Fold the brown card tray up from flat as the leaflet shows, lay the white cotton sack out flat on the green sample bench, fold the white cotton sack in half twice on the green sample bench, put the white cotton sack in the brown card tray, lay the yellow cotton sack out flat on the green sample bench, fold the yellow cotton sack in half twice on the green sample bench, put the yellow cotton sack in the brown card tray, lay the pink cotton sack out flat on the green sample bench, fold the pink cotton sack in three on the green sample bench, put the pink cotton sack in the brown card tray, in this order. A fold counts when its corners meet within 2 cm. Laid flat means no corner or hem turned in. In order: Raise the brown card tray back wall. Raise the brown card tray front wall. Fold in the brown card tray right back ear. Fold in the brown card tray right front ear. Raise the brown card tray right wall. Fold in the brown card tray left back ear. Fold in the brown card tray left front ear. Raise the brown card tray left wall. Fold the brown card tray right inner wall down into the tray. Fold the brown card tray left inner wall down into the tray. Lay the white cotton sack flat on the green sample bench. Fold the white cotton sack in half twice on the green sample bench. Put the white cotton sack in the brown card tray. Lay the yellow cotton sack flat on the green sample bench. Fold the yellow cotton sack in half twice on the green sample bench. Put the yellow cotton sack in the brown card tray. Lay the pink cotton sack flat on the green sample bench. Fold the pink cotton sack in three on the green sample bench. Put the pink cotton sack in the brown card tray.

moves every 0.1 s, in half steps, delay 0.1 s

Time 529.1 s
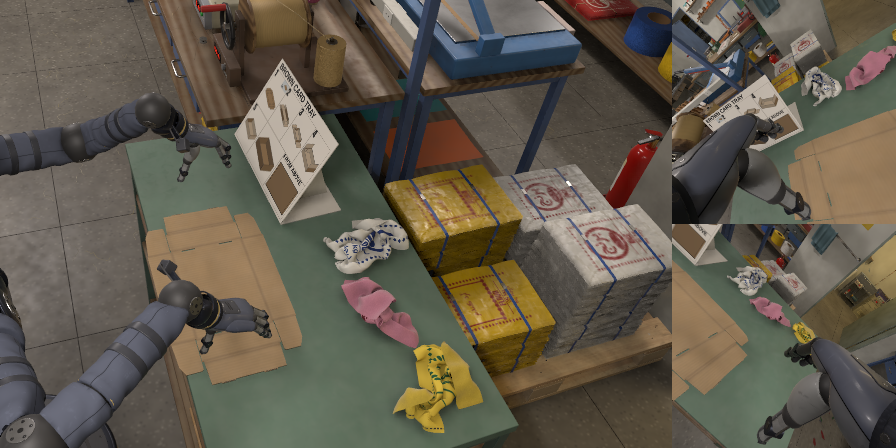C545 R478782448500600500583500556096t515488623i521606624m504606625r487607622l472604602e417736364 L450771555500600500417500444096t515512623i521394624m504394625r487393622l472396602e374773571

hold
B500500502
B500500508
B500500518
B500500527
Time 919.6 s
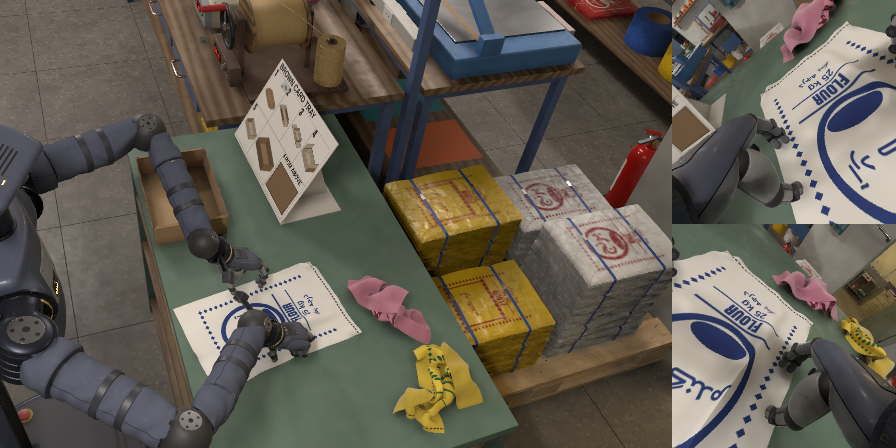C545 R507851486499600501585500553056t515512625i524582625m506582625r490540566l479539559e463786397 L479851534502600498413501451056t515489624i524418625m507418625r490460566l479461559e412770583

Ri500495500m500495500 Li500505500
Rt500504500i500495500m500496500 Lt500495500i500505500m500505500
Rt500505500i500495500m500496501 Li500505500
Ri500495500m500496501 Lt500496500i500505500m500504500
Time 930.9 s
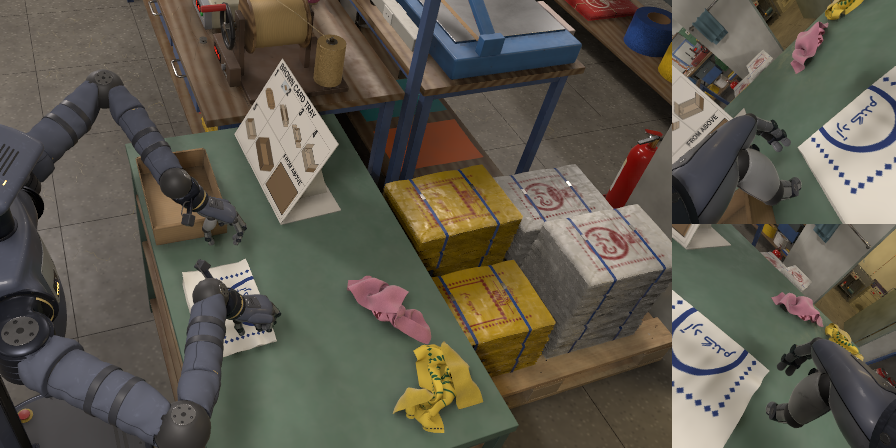C545 R484828486499600502587500549046t515516625i524577626m507577626r490540566l479539559e463774393 L459827553500600498402500478045t515483624i524423625m507423625r490459566l478461559e383757605

R436456445489484526500 L415454496491514527500e439474517
R447464457491486522500 L430464495491512522500e451486514
R462474470493490517500 L451474496493510517500e468490507
R481488485 L475488499
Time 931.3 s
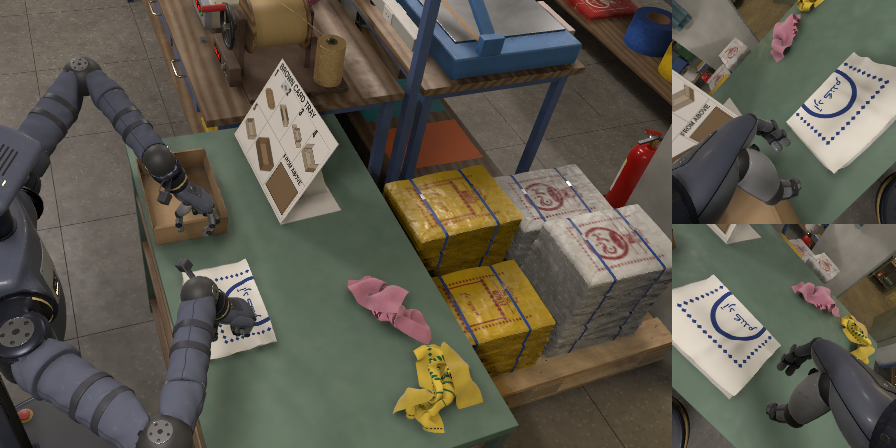C545 R472820476485599495581515557046t515516625i524577626m507577626r490540566l479539559e457768384 L443819552485599493402484488045t515483624i524423625m507423625r490459566l478461559e371752609

R495496496497498504500
hold
R500500500
hold
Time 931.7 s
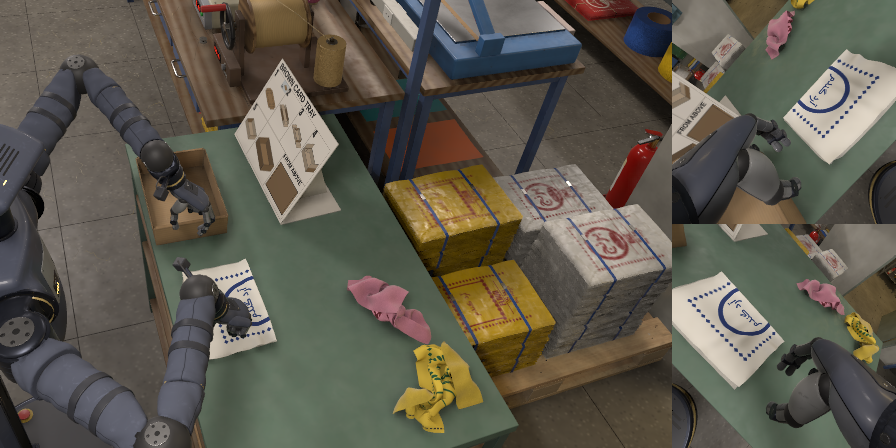C545 R470818474481598492579520559046t515516625i524577626m507577626r490540566l479539559e456767382 L440817552481598492403480490045t515483624i524423625m507423625r490459566l478461559e368751610

hold
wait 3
R494508510502490499500t500495500i500506500m500505500 L512506494500510500500t500505500i500495500m500495500
R487516522504480498500 L526514485501524497500
R483524538504468495500 L539524476501536493500t500505500
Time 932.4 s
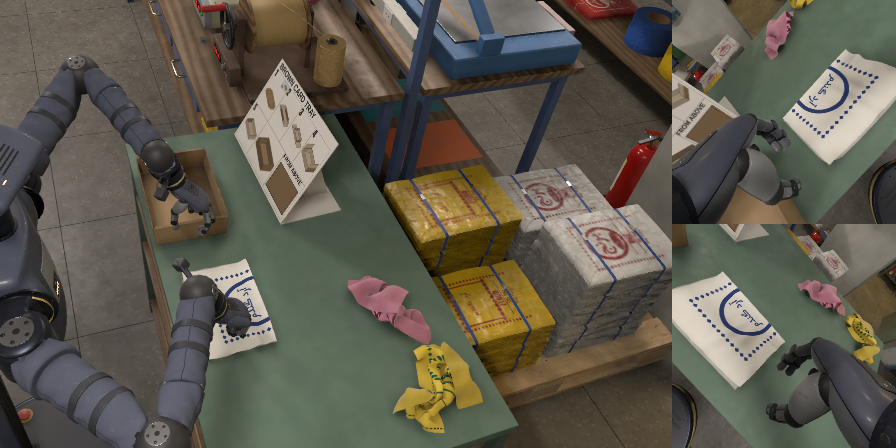C545 R469818475481598492577520561048t515515625i524578626m507578626r490540566l479539559e456767382 L441818551480598493402480493047t515484624i524422625m507422625r490459566l478461559e370751609

R480530548506458495500 L549530468499544489500
R476532550506454495500 L553532466499548489500
R474532551507454492500 L554532466499550489500e546518485
R474532551507454492500 L554532466501550488500e547518483
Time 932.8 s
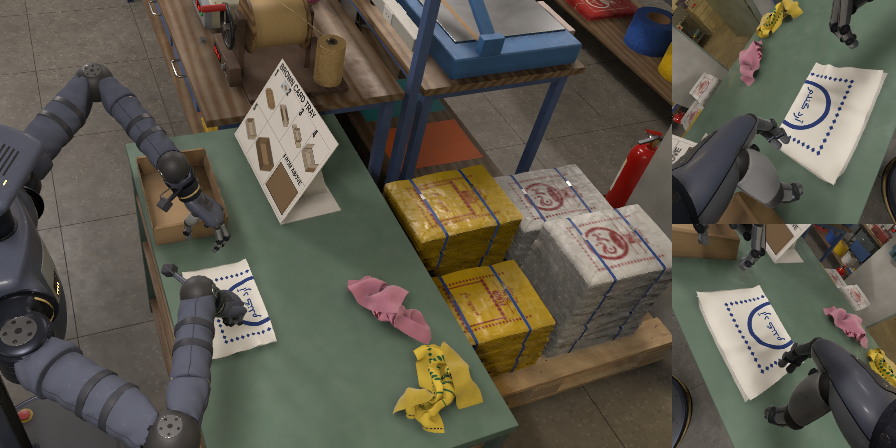C545 R465825485487599491557515581056t515511625i524582626m507582626r490540566l479539559e460771388 L451824545485599498404485523055t515489624i524418625m507418625r490459566l478461559e379755607

R474532551508452494500 L553532466501550488500e548526480
R474532551508452494500 L553532466499550489500e551530476
R474532551506454495500 L553532468499550489500
R476532550506454495500 L553532468499550489500
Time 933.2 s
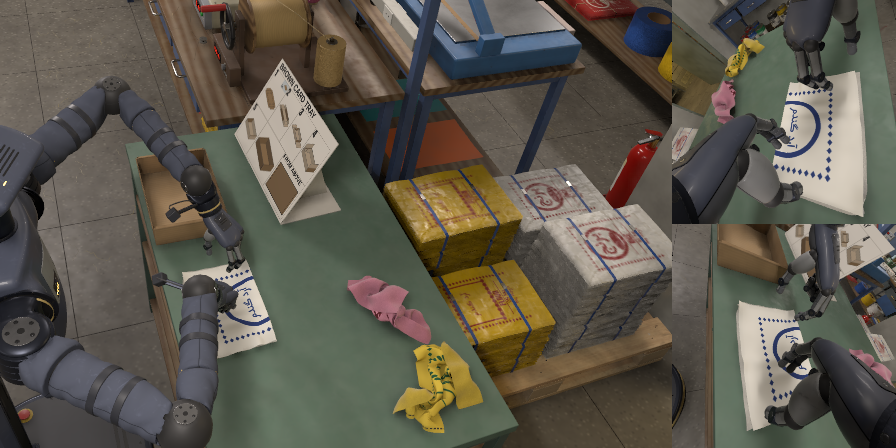C545 R460832496496600493525508597056t515511625i524582626m507582626r490540566l479539559e464775396 L463831537492600503419492558056t515489624i524418625m507418625r490459566l478461559e390760602

R476532550508454494500 L553534466499550489500
R476532550508454494500 L553534466500552487500
R475532548508456494500e511516553 L552532469501550488500
R479534542506462495500 L545534473500542491500
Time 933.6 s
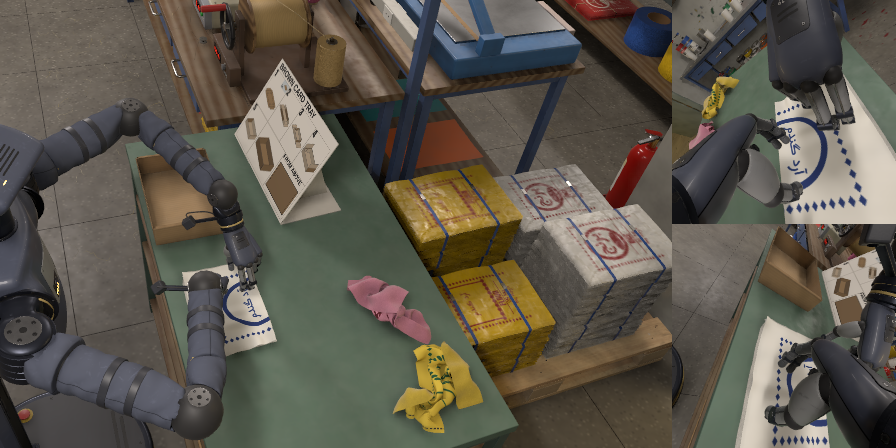C545 R455838506501600497495503600056t515511625i524582626m507582626r490540566l479539559e467780406 L473837531500600504442497581056t515489624i524418625m507418625r490459566l478461559e401772595

R482536531505470497500 L534536478500532491500
R490538516504482498500 L519538488499518494500
R497538504 L505538497
R497534499 L500532500e504514494
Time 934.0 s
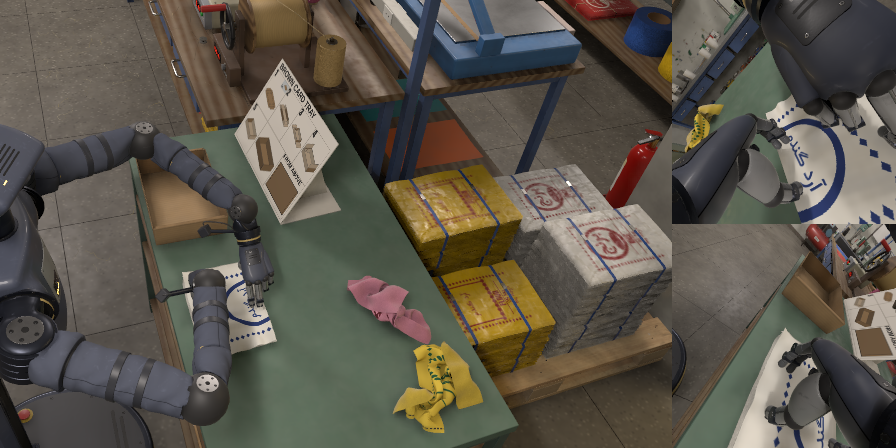C545 R452847515505600502468500595056t515511625i524582626m507582626r490540566l479539559e468784414 L482846525507600502468500595056t515489624i524418625m507418625r490459566l478461559e408782588

R498524501 L498524501e503506496
L498512501
R501514497t500501500i500501500 Li500499500
Rt501501500i500502500
